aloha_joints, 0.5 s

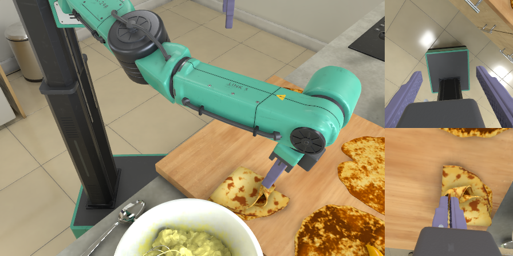R joints 72 60 -56 30 -109 104 -171, 434 -501 73, -17 14 -98, -66 -75 1, 3. L joints 115 17 -98 109 112 -82 89, 389 -38 169, 0 0 -100, 0 -100 0, 80. Torso joints 808. Camera 292 -871 583, 0 71 -71, 100 -1 -1
[1.999, 0.300, -1.716, 1.904, 1.955, -1.431, 1.546, 1.00, 1.263, 1.046, -0.986, 0.527, -1.895, 1.811, -2.988, 0.03, 0.808]

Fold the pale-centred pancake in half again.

[1.999, 0.300, -1.716, 1.904, 1.955, -1.431, 1.546, 1.00, 1.295, 1.013, -0.995, 0.460, -1.925, 1.803, -2.988, 0.24, 0.808]
